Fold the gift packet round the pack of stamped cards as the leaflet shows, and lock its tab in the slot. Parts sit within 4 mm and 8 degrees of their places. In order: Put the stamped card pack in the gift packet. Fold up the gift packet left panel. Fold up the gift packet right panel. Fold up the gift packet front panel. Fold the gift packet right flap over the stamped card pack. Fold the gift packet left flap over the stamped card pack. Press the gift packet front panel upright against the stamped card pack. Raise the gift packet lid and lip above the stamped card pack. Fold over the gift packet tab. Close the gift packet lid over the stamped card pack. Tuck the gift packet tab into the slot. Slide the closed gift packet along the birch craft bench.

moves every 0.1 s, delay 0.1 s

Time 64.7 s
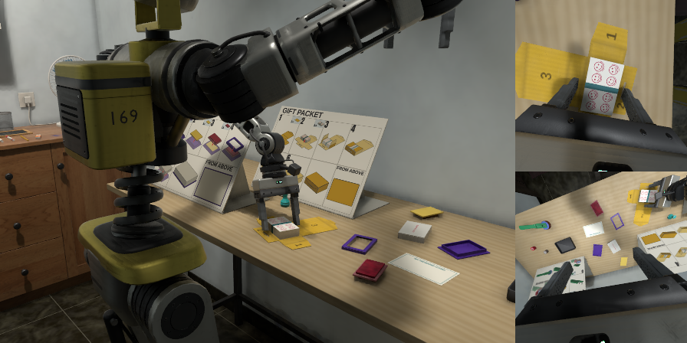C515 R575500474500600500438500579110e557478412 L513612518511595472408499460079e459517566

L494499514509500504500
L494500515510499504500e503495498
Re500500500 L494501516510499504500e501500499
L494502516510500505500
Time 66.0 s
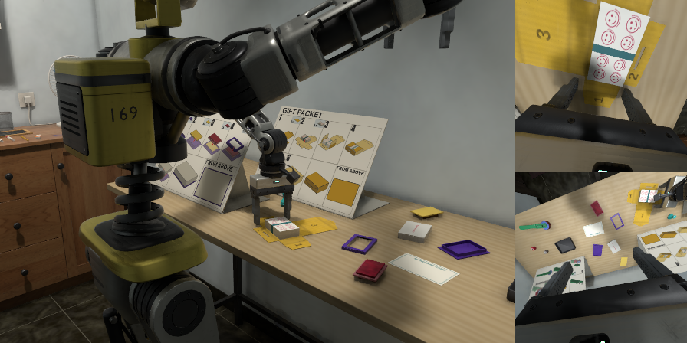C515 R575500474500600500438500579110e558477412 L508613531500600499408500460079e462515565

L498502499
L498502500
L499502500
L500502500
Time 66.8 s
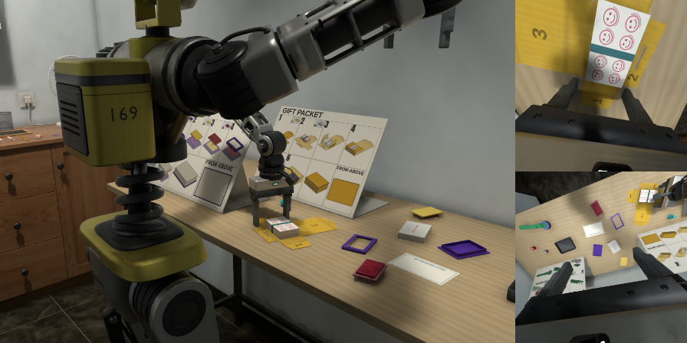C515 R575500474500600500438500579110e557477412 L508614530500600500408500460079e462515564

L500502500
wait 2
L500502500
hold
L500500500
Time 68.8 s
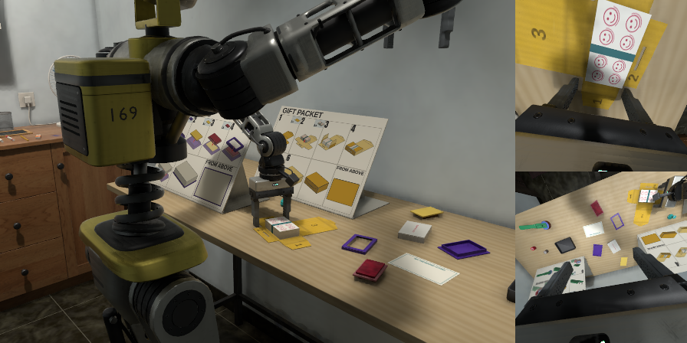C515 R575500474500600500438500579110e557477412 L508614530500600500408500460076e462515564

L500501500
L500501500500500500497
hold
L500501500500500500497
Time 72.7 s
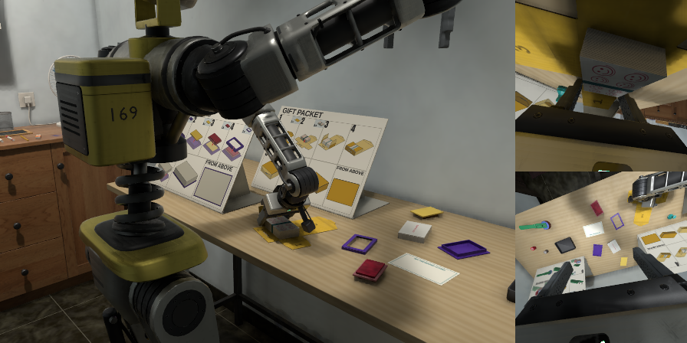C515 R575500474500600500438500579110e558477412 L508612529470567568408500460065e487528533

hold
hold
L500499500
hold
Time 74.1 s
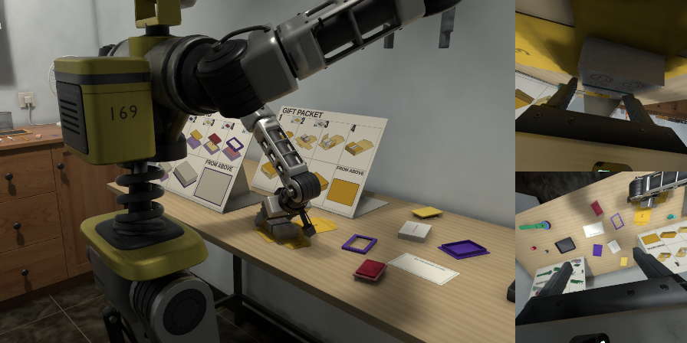C515 R575500474500600500438500579110e558477412 L508612529469565569409500460082e488530532

L505498491490500496500
L505497489489500496500
L506497489489500495500
L506497488488500495500
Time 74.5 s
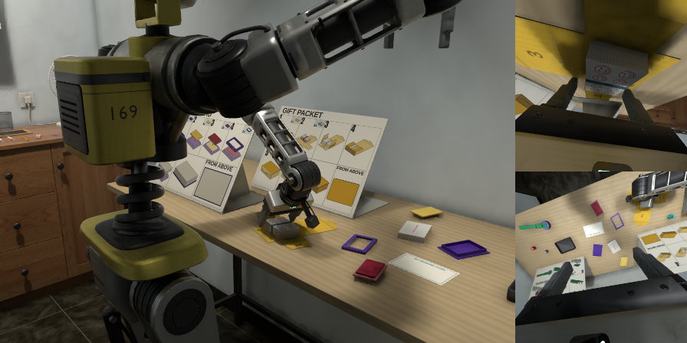C515 R575500474500600500438500579110e558477412 L511610524474577558408500460082e486526537

L506497487488500495500
L506497486488500494500
L507499486487500494500
L507500486487500494500
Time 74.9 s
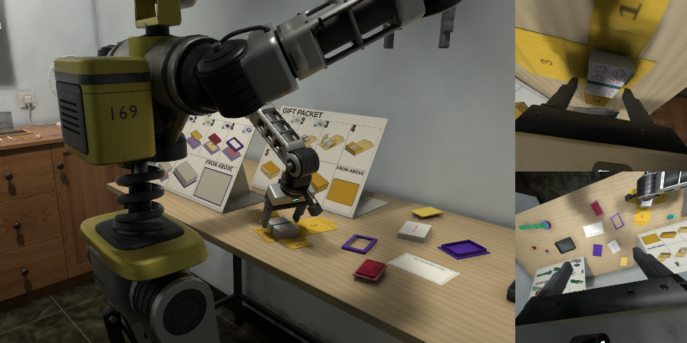C515 R575500474500600500438500579110e558477412 L513609518481588543408500460082e483524542

L506501485487500495500
L506502485487500495500
L507502485487500494500
L507502486488500494500
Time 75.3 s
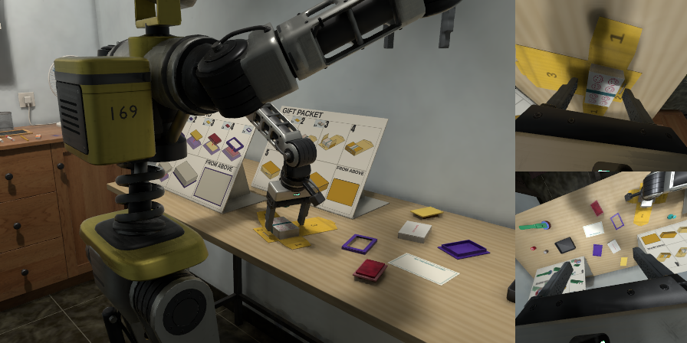C515 R575500474500600500438500579110e558477412 L516610512488596525408499460082e480524547

L506502486489500495500
L506504486489500496500
L506505486490499496500
L506506487491499496500
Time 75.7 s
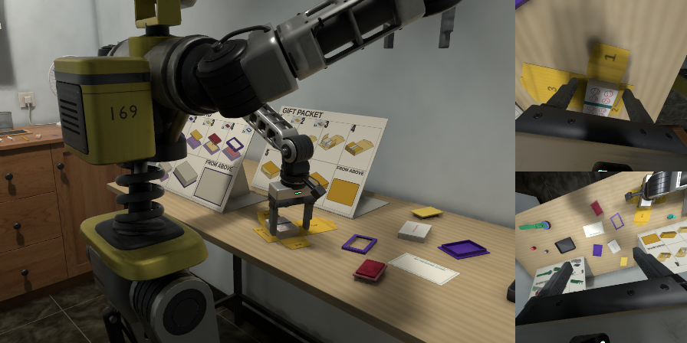C515 R575500474500600500438500579110e558477412 L519611507495599511408500460082e477526549

L506505488492500496500
L504504493
L501502497
L500500499
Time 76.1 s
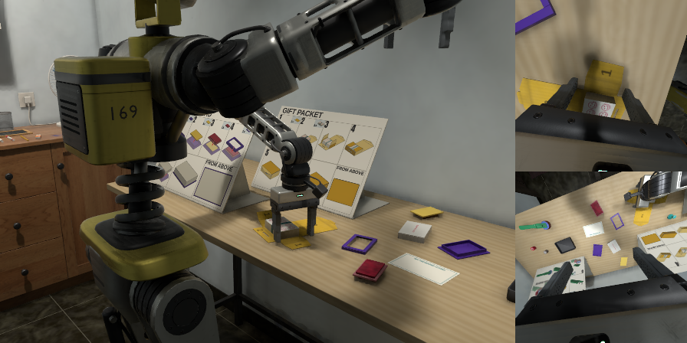C515 R575500474500600500438500579110e558477412 L521613502499600500409500460082e476529550

hold
hold
L499501500499500500500
L499502500
L499502500
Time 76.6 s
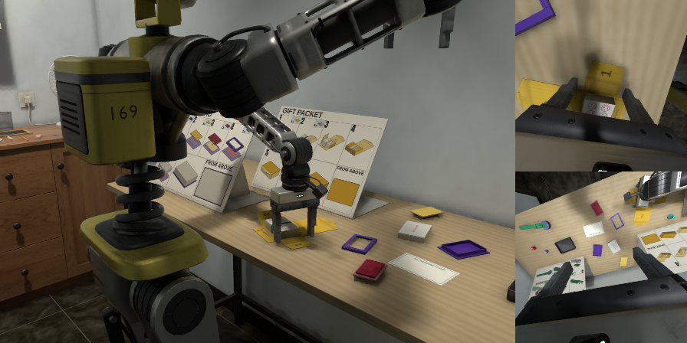C515 R575500474500600500438500579110e558477412 L521613502500600500409500460082e476529550

L500502500
L500502500
L500502500
L500502500
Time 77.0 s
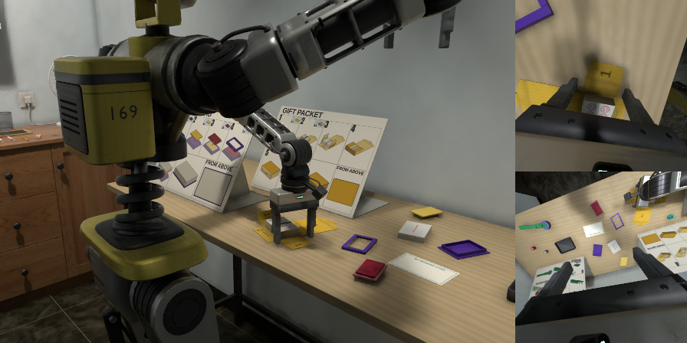C515 R575500474500600500438500579110e558477412 L521614502499600499409499460082e475530550

hold
L500502500
hold
L499502500
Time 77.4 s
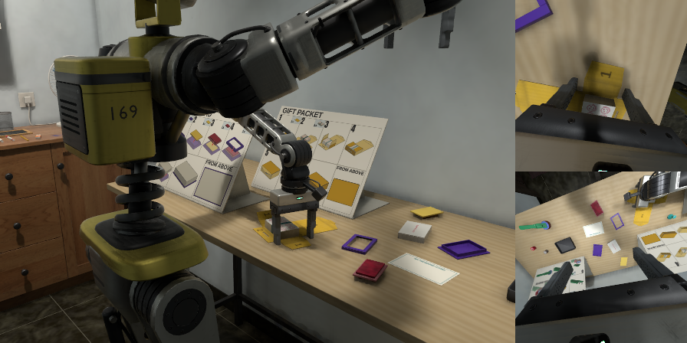C515 R575500474500600500438500579110e558477412 L521614502500600499409499460082e475530550

L499502500
L500500500
hold
L500500500
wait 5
L499501500
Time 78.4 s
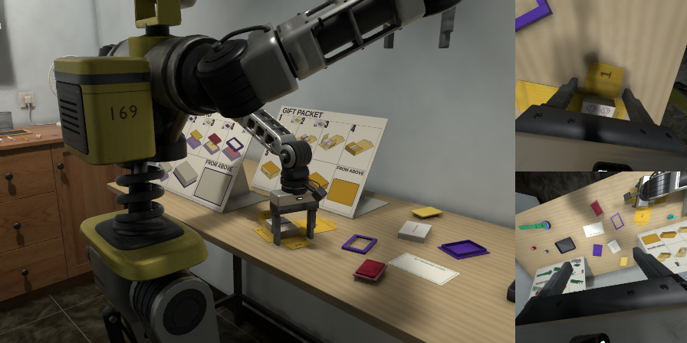C515 R575500474500600500438500579110e558477412 L521614502500600500409500460082e475530550

L499502500
L500503500500500500497
L500502500500500500496
L500502500500500500497
hold
L500502500500500500497
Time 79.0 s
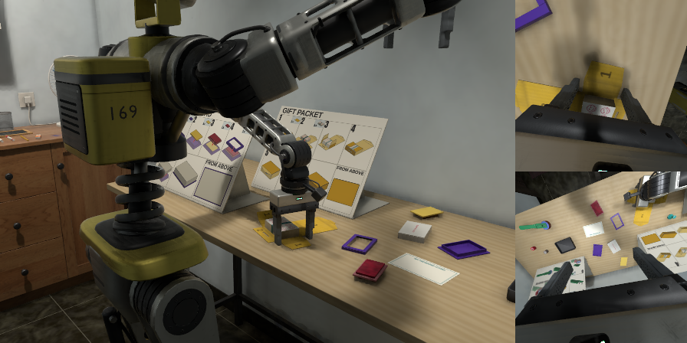C515 R575500474500600500438500579110e558477412 L521615502500600500409500460076e475530550

hold
L500501500500500500497
hold
L500501500500500500497
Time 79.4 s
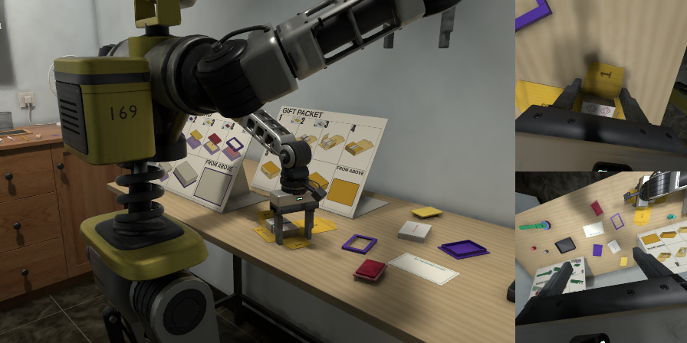C515 R575500474500600500438500579110e558477412 L521615502500600500408500460070e475530550

hold
L500501500500500500497
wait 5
L500502500
hold
hold
L500501500497500499500
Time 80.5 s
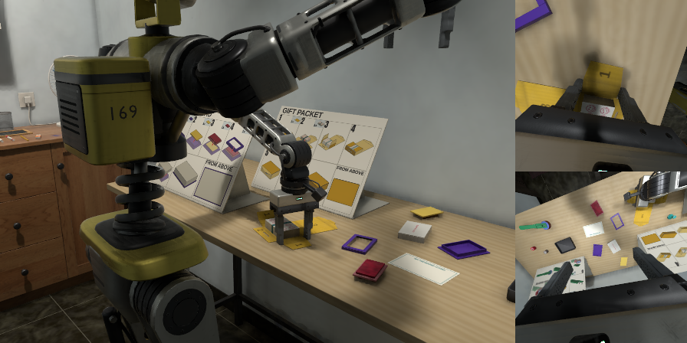C515 R575500474500600500438500579110e558477412 L521615502500600500408500460065e475530550

L500500500494500497500
L499499500491500496500
L499498500491500496500
L500498500490500496500
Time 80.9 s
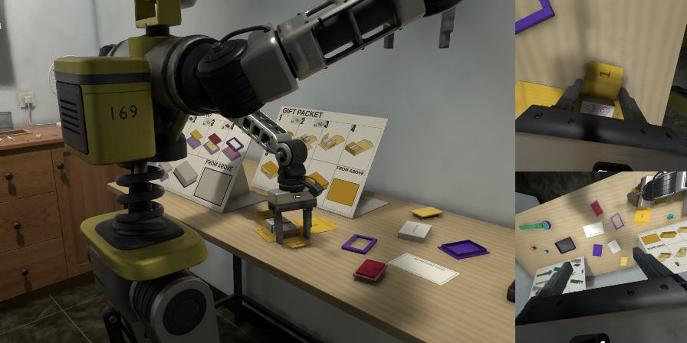C515 R575500474500600500438500579110e558477412 L520614502505599489408500460065e470531554

L501498500489500495500
L500498501489500495500
L500498501489500495500
L501498501488500495500
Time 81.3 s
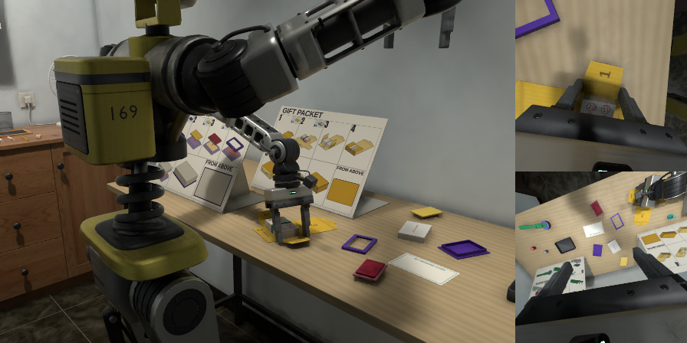C515 R575500474500600500438500579110e558477412 L520613502512596473408500460065e463533560

L500499500488500495500
L500498500488500494500
L499498500488500495500
L499498501488500495500
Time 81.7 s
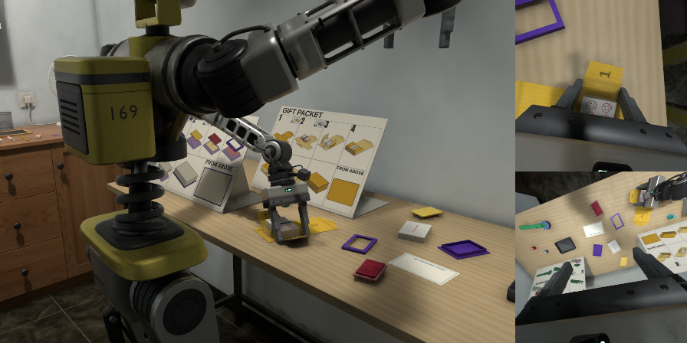C515 R575500474500600500438500579110e558477412 L520612502519588457408500460065e455537563

L499499501488500495500
L500499501488499495500
L500499501489499495500
L500500501490500495500
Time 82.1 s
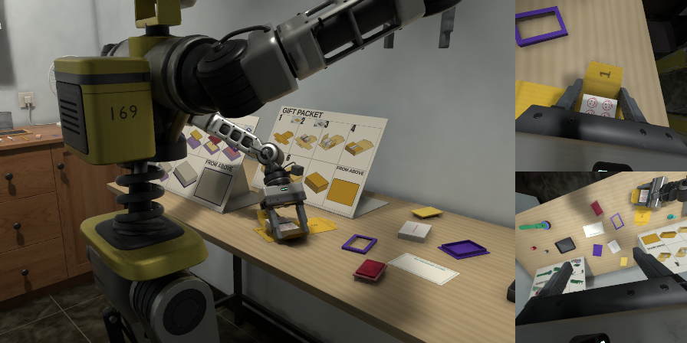C515 R575500474500600500438500579110e558477412 L520612502525578443409500459065e447542564

L500500500491500496500
L500499501492500497500
L499499501493500497500
L499500500495500498500
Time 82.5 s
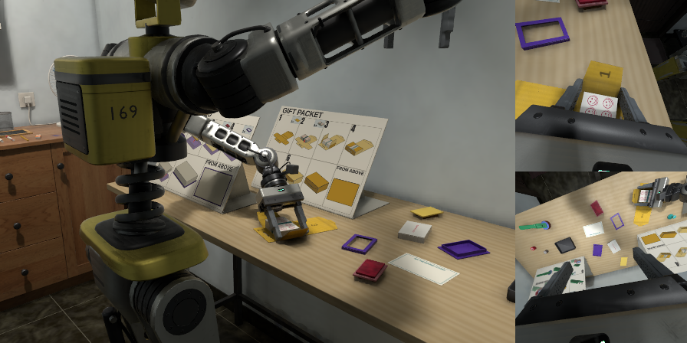C515 R575500474500600500438500579110e558477412 L520612503529569434409500460065e442546564

hold
L500500500
hold
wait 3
L500500500500500500525
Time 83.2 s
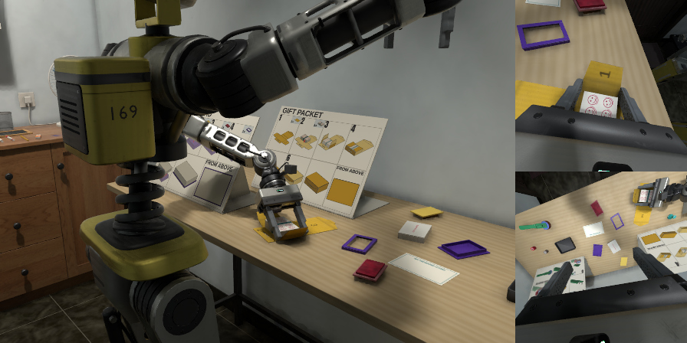C515 R575500474500600500438500579110e558477412 L520612503529568432408500460065e441547563

hold
hold
hold
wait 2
L499498502504501501510
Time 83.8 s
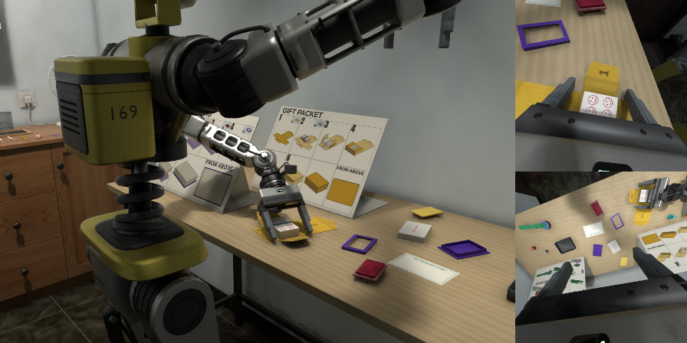C515 R575500474500600500438500579110e558477412 L520612503530568432408500460090e441547563

L498495505508501502500
L498493506509501502500
L497494506510502503508
L496494506510504502500
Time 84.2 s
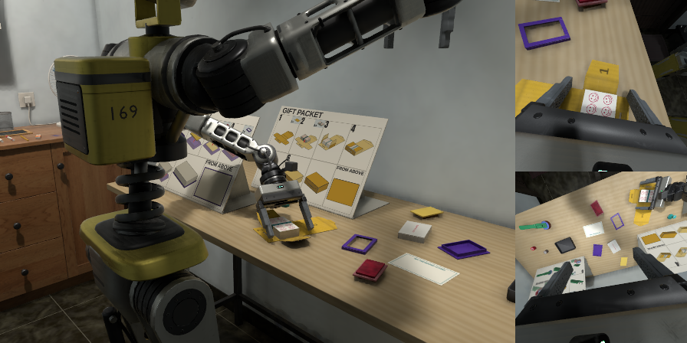C515 R575500474500600500438500579110e558477412 L519610504527574438408501461100e443543565

L496494505509506500500
L495496505509508500500
L495496504509509499500e508486503
L494496503510509499500
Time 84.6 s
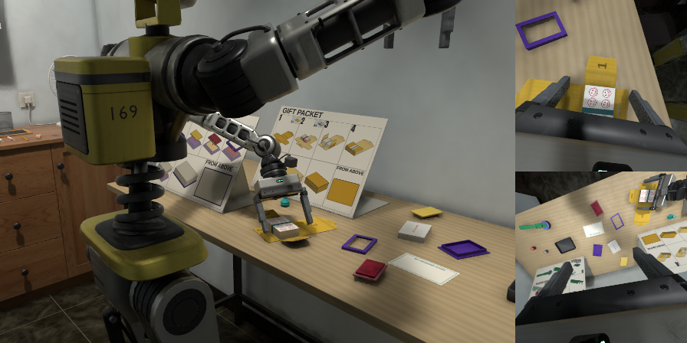C515 R575500474500600500438500579110e558477412 L517608507521583449405506471108e447536567

L494497504510509499500
L494497504510510499500
L494497504511511498500
L494496504511511498500
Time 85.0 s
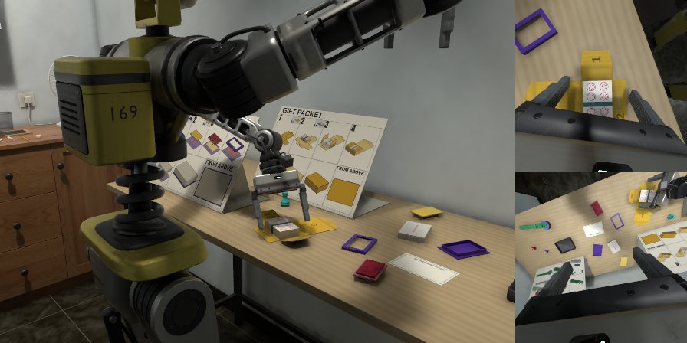C515 R575500474500600500438500579110e558477412 L515606508517589457402511483108e449532568

L494497504511511499500
L494498503509512499500
L494499502507514499500
L494500501506515499500
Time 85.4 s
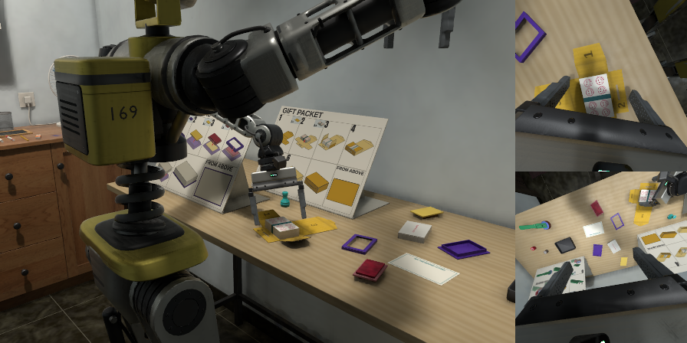C515 R575500474500600500438500579110e558477412 L512605510512594470401515505108e452527568

L494500500506515500500
L494500500506515500500
L494501501506515500500
L494501501505515499500
